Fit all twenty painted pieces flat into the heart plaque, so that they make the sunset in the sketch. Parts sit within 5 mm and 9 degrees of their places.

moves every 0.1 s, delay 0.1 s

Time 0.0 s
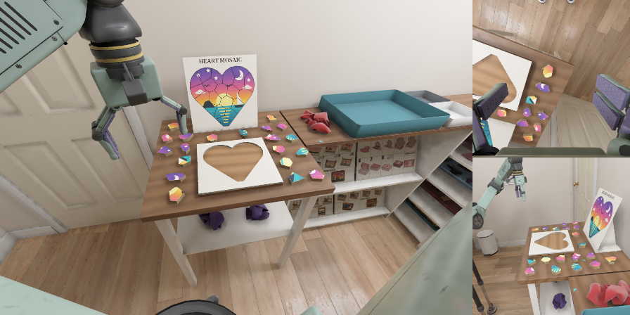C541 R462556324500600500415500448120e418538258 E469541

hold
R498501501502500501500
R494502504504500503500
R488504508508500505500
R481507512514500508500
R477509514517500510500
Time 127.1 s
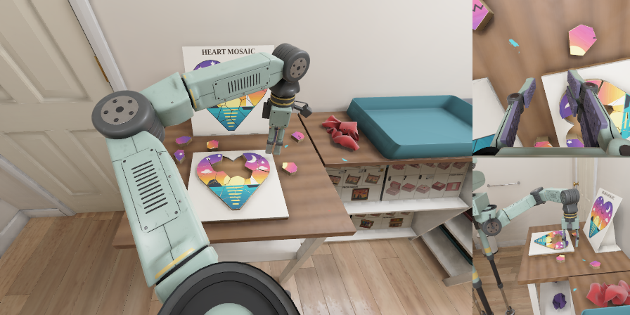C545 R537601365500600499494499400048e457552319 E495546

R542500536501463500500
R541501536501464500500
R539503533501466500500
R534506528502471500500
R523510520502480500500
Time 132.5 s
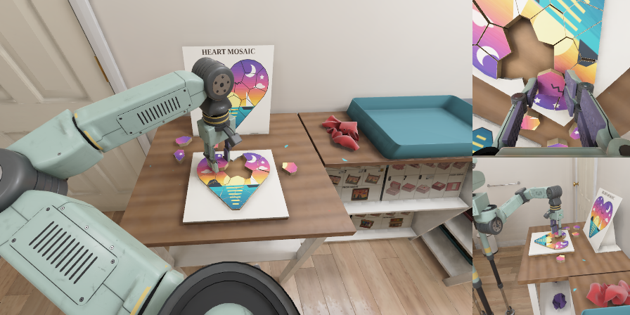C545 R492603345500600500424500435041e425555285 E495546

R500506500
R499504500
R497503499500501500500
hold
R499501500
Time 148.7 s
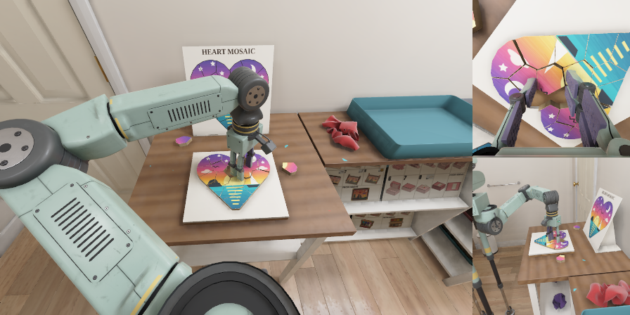C545 R510605341500600500436500423046e432550294 E495546

R500498500
R500492500
R502487501
R509489502
R521494504500501500507
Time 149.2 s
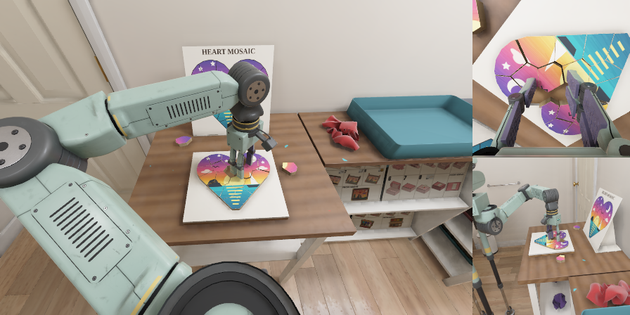C545 R510602341500600500436500423046e433548294 E495546

R540498508
R558500512500502500500
R567503513e550508551
R564506512500502500500e550513546
R549511510
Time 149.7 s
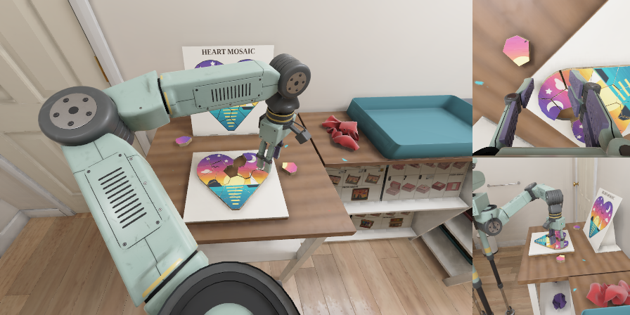C545 R537601346500600500434500425053e456548317 E495546

R529513506
R513509503
hold
hold
hold
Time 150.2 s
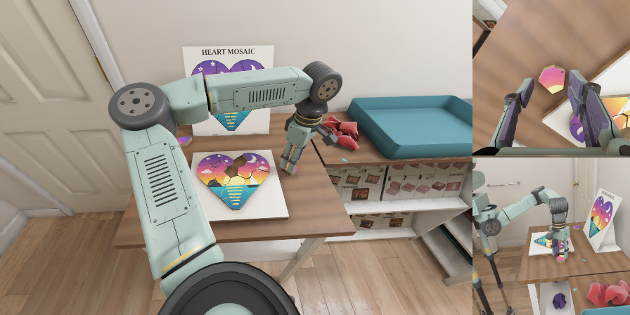C546 R548606349499600500433499425053e463549322 E495546

R499505500500503500500
R499510501500505500500
R499511501
R500509500
hold
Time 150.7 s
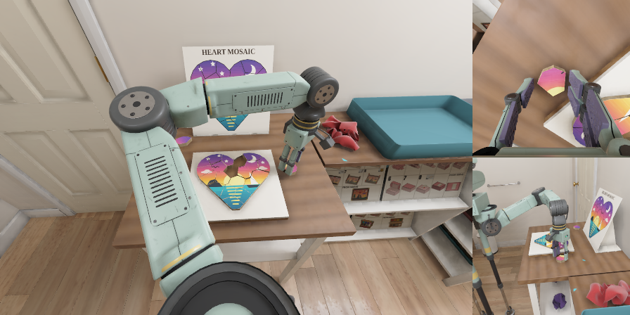C546 R548609349500600500430500428053e462551322 E495546

hold
R500500500500501500486
hold
hold
hold
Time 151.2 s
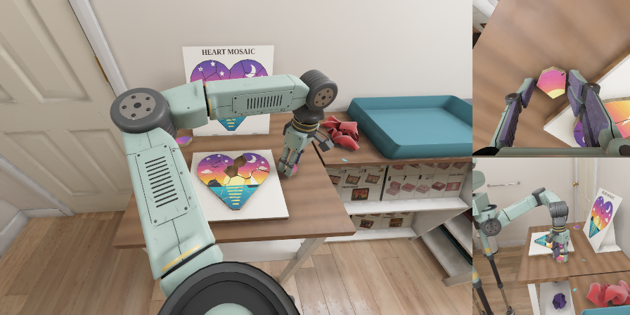C545 R548610349500600500430500429050e462552322 E495546

hold
hold
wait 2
R500491500
R499481500500499500500
R496477499500494500500
